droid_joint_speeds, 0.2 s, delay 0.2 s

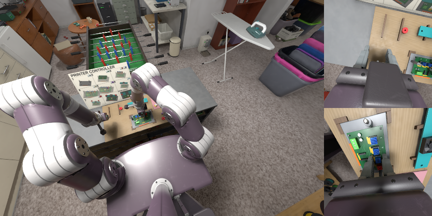R joints -27 45 20 94 0 20 117, 421 -7 57, 1 1 -100, 100 -1 1, 26. L joints 10 20 31 120 -1 -21 -9, 438 255 132, 48 8 -87, 3 -100 -8, 49. Torso joints 829. Base. Camera 6 -21 808, 48 -17 -86, -33 -94 0

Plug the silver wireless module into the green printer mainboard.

[0.00, -0.11, -0.02, 0.06, 0.00, 0.06, 0.00, 0.70, 0.00, 0.00, 0.00, 0.00, 0.00, 0.00, 0.00, 0.47, 0.000, 0.000, 0.000, 0.00]
